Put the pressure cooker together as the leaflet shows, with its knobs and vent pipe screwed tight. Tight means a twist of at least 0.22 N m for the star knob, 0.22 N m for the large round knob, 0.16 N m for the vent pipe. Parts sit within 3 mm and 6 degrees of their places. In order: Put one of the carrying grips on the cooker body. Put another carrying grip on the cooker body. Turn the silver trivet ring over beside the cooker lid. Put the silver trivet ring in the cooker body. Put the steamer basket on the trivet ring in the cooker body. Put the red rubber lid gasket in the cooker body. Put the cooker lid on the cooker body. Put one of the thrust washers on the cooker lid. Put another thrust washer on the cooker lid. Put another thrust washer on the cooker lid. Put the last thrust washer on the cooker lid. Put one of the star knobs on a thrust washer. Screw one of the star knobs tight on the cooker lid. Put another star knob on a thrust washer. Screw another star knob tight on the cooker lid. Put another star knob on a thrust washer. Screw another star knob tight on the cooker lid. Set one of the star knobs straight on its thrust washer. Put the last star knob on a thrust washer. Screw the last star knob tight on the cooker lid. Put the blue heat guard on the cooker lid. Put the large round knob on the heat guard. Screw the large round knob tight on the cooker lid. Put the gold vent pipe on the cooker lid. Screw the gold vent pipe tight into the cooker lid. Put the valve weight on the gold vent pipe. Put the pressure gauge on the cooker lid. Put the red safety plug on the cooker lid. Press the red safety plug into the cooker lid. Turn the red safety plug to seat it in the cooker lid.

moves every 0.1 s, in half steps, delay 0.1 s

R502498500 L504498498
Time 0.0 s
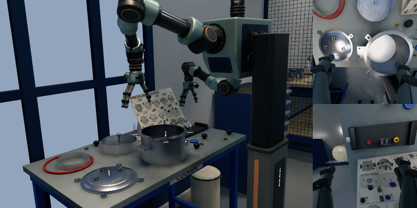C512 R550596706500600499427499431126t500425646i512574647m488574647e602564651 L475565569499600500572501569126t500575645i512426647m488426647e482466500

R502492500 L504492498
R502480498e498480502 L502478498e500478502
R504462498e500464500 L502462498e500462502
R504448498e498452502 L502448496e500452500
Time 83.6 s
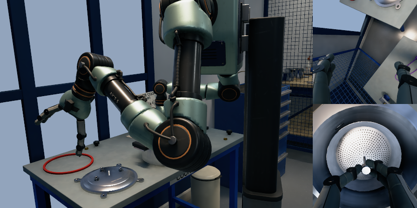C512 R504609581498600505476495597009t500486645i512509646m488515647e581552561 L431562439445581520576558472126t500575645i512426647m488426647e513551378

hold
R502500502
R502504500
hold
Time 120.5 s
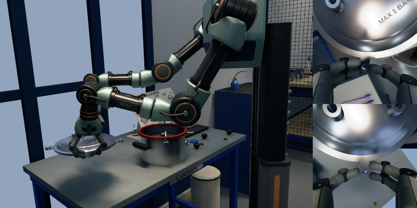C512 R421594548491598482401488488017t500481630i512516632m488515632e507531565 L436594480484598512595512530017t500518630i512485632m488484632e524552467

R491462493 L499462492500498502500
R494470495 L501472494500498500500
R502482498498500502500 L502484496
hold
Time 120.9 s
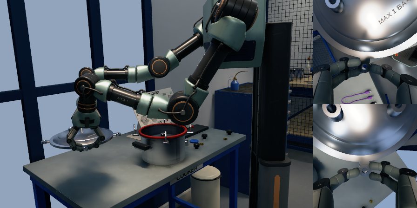C512 R419588546492598482402489486017t500481630i512516632m488515632e503525565 L435588479484598512594512533017t500518630i512485632m488484632e522551466

R506492503500500502500 L504492500
hold
hold
B499500500
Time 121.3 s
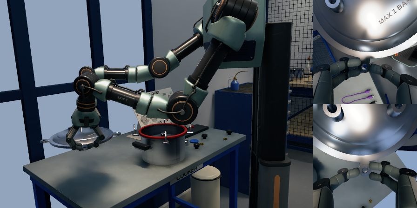C512 R419587546491598481402488485017t500481630i512516632m488515632e503526565 L435587479484598512594512532017t500518630i512485632m488484632e521551466

R504494502 B495496497
B486490491
B476482485
B466475480
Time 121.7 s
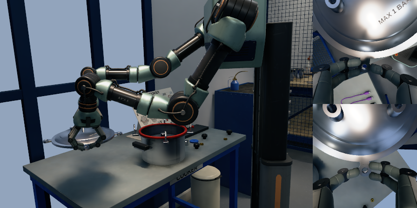C512 R422588550491598482401489487017t500481630i512516632m488515632e506526567 L437588483485598512594511531017t500518630i512485632m488484632e523551468

B459470476
B452465471
B447462468
B445461467
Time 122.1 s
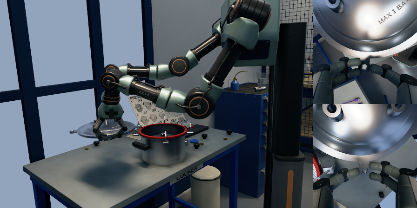C512 R445587575489598482401488494017t500481630i512516632m488515632e527526583 L455587507485598513596511524017t500518630i512485632m488484632e538551483

Ri500484489 L504494498 B447463468
B448463468
B453466471
B458470474
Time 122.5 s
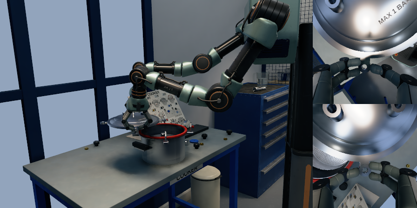C512 R475587602487598483401488504017t500481630i512516632m488515632e557526602 L478587533486598514598512515017t500518630i512485632m488484632e558551502

B466476479
B475482485
B485488491
hold
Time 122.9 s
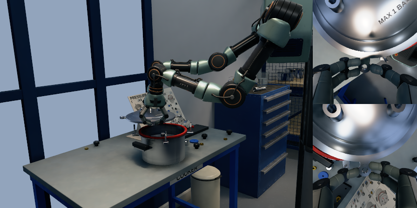C512 R494587617486598484401488509017t500481630i512516632m488515632e578525613 L494587548487598515599512509017t500518630i512485632m488484632e573550513

hold
hold
hold
hold
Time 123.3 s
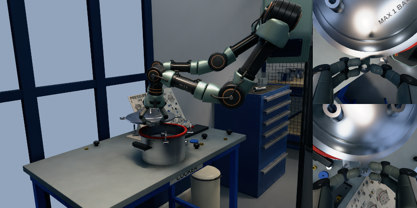C512 R493588617487598484401488509017t500481630i512516632m488515632e580525614 L492588547488598515599511509017t500518630i512485632m488484632e574550514

hold
hold
hold
hold
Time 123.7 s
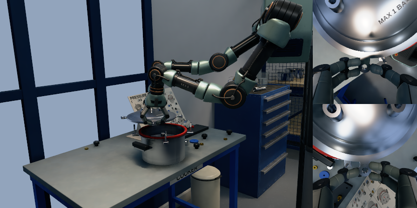C512 R495587617487598484401488509017t500481630i512516632m488515632e581526614 L494587548487598515599512509017t500518630i512485632m488484632e575551514

hold
R518494502 L516494499
R534494503 L532494501
R550498504 L546496502
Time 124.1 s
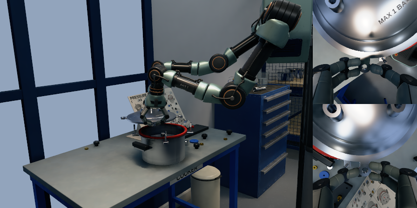C512 R495588617487598484401488509017t500481630i512516632m488515632e581527614 L495588548487598515599511509017t500518630i512485632m488484632e575551514

R554500505 L550498502
R554508505 L550508502
R546514504 L542514504
R532518503 L528518503
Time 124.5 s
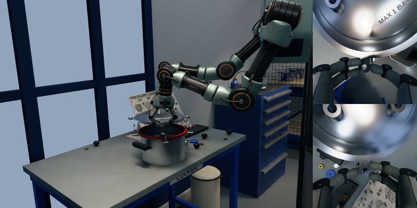C512 R505589618486598484401488510017t500481630i512516632m488515632e589537611 L504589548487598515599512509017t500518630i512485632m488484632e583554516

R516516501 L514514501
R506512501 L506510501
R504510500 L504508500
hold
